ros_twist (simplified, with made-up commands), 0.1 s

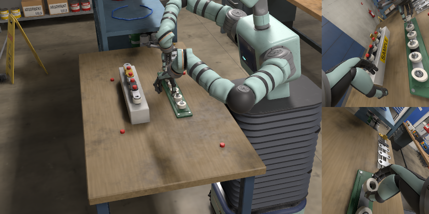R 431 -264 62, 13 15 -98, -49 -85 -19, 31, tips 14 17 104, 20 61 105, 5 60 105. L 505 98 132, 0 0 -100, -71 70 0, 50, tips 13 -8 105, 20 -70 105, 5 -70 105. Base. Camera 771 1465 936, -15 -83 -53, -98 20 -4

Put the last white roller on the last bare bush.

right_twist: {linear: {x: -0.001, y: -0.004, z: -0.024}, angular: {x: 0.05, y: -0.02, z: -0.02}}
right_gripper: {position: 0.016}
right_thumb: {thumb_x: 0.000, thumb_y: 0.000, thumb_z: 0.000}
right_index: {index_x: 0.000, index_y: 0.000, index_z: 0.000}
right_middle: {middle_x: 0.000, middle_y: 0.000, middle_z: 0.000}
left_twist: {linear: {x: 0.000, y: 0.000, z: 0.000}, angular: {x: 0.00, y: 0.00, z: 0.00}}
left_gripper: {position: 0.050}
left_thumb: {thumb_x: 0.000, thumb_y: 0.000, thumb_z: 0.000}
left_index: {index_x: 0.000, index_y: 0.000, index_z: 0.000}
left_middle: {middle_x: 0.000, middle_y: 0.000, middle_z: 0.000}
cmd_vel: {linear: {x: 0.000, y: 0.000}, angular: {z: 0.00}}
